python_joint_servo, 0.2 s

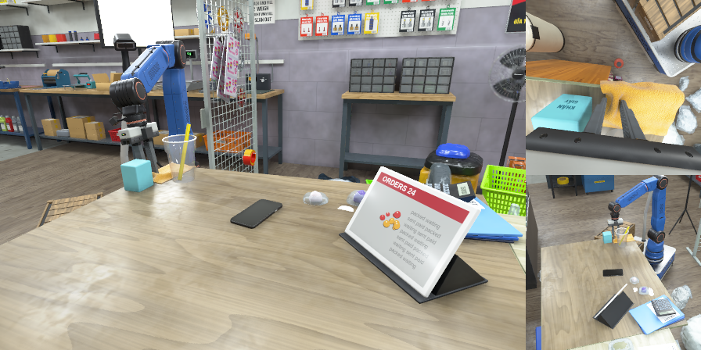R joints 116 -2 111 10 68 -73, 82 -559 16, 12 -12 -99, 73 68 0, 31. Camera 18 -1707 387, 36 87 -33, 92 -39 -2
arm.servo_j([2.024, -0.028, 1.930, 0.174, 1.184, -1.268])
arm.gripper.move(0.031)

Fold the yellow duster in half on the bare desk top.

arm.servo_j([2.030, -0.028, 1.935, 0.186, 1.178, -1.280])
arm.gripper.move(0.021)
